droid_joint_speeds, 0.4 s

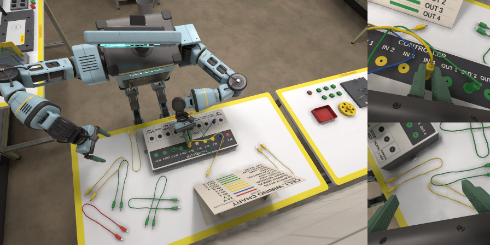R joints -9 117 43 114 126 -60 -37, 473 -271 214, 15 45 -88, 95 -31 0, 110. L joints 116 34 -103 130 -149 93 -74, 510 128 93, 75 8 -65, 11 -99 0, 12. Torso joints 378. Base. Camera 855 -84 1056, -42 20 -88, 31 95 7

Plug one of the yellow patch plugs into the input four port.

[0.00, 0.00, 0.00, 0.00, 0.00, 0.00, 0.00, 0.00, -0.02, 0.00, -0.02, -0.02, -0.04, -0.03, 0.00, 1.00, 0.000, 0.000, 0.000, 0.000]
